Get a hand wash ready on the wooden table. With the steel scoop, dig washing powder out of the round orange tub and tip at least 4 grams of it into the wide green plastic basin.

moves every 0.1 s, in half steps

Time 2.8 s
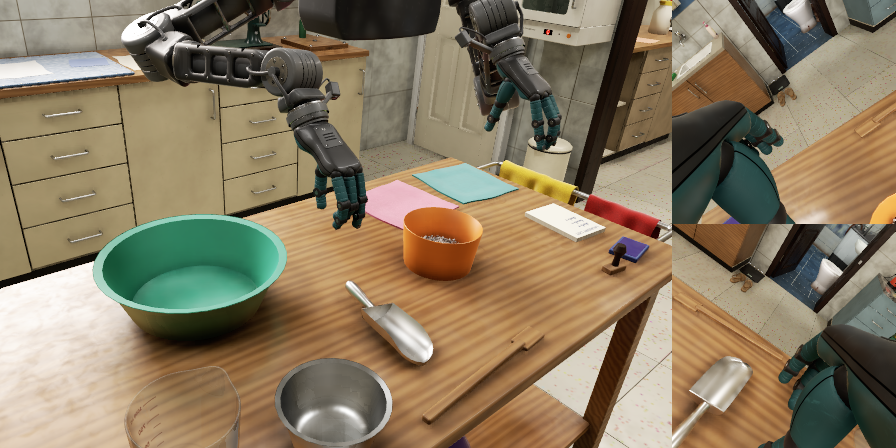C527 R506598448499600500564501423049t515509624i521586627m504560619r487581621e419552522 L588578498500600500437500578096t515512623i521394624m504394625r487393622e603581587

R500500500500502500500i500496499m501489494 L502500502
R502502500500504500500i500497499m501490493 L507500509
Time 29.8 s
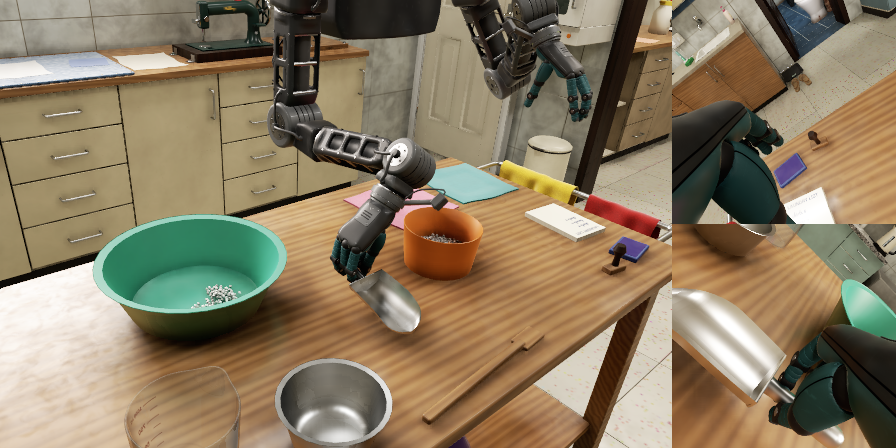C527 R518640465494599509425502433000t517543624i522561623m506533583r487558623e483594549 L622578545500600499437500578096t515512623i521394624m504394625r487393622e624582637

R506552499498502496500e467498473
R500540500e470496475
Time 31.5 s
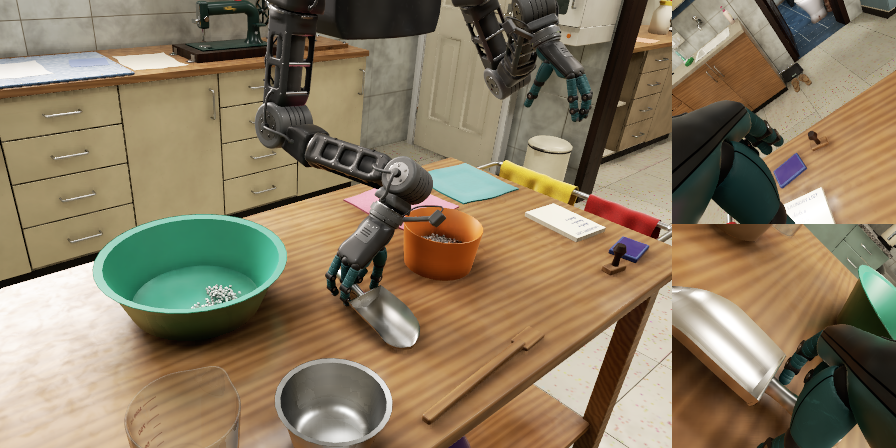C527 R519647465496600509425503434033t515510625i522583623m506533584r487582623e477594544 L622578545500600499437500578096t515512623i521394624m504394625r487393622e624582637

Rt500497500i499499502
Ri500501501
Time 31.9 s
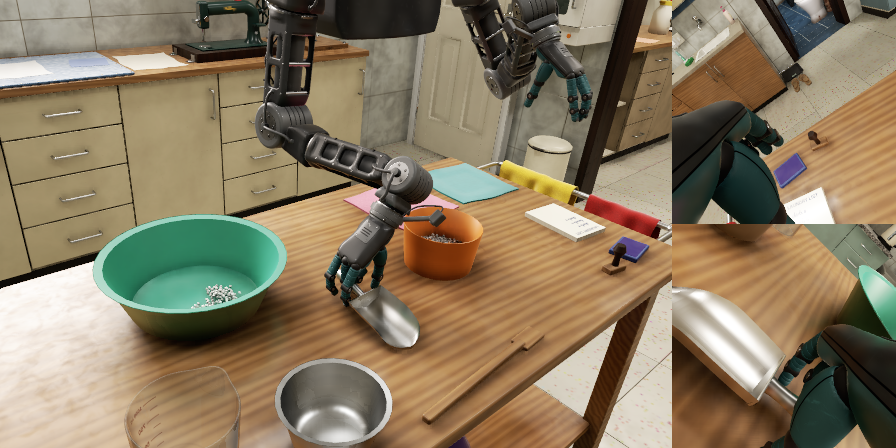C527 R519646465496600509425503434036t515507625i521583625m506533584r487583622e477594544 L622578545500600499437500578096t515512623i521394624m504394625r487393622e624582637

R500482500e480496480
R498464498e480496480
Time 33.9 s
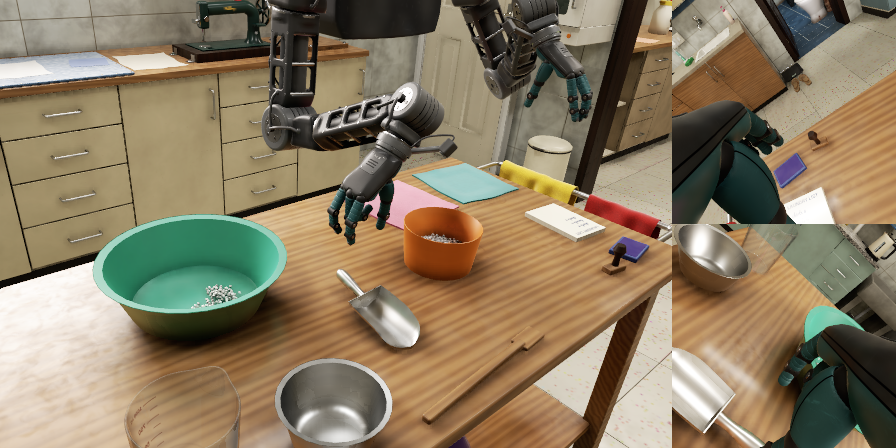C527 R519614465495600508425502434036t515507625i521583625m506533584r487583622e481594541 L622578545500600499437500578096t515512623i521394624m504394625r487393622e624582637

hold
hold
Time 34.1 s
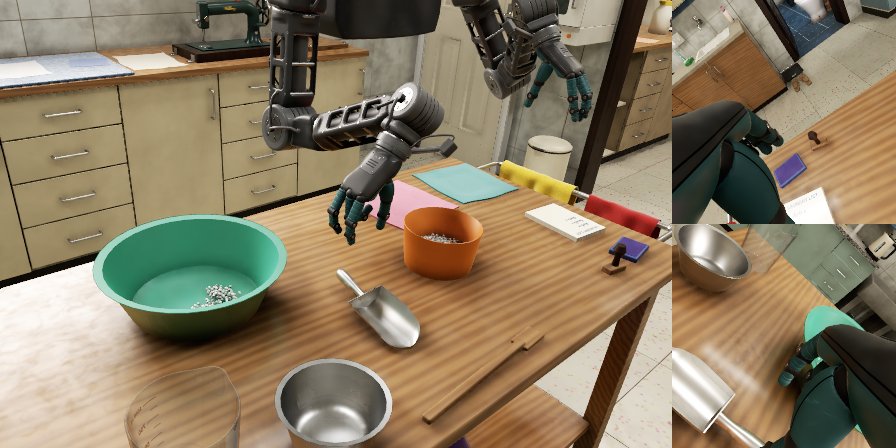C527 R519614465495600508425502434036t515507625i521583625m506533584r487583622e481594541 L622578545500600499437500578096t515512623i521394624m504394625r487393622e624582637

done
